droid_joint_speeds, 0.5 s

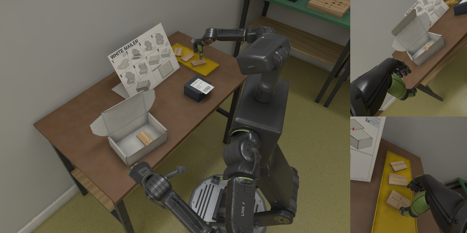R joints 97 87 -109 89 58 -56 62, 446 -611 937, 0 0 -100, 69 -73 0, 61, tips 15 9 125, 21 84 126, 4 85 125, -13 86 122, -27 87 109. L joints 124 108 -113 128 100 -58 -15, 354 349 1041, 14 -10 -98, -81 57 -17, 46, tips 15 -16 124, 21 -77 125, 4 -77 125, -13 -78 121, -27 -79 109. Torso joints 437. Base. Camera 66 769 1984, 24 -61 -76, -93 -36 0

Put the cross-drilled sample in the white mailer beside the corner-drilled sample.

[-0.23, -0.07, -0.10, -0.06, -0.13, 0.28, 0.23, 0.37, 0.000, 0.000, 0.000, 0.000, 0.000, 0.000, 0.000, 0.000, 0.000, 0.000, 0.000, 0.000, 0.000, 0.000, 0.000, 0.00, 0.00, 0.00, 0.00, 0.00, 0.00, 0.00, 0.53, 0.000, 0.000, 0.000, 0.000, 0.000, 0.000, 0.000, 0.000, 0.000, 0.000, 0.000, 0.000, 0.000, 0.000, 0.000, 0.000, 0.000, 0.000, 0.000]
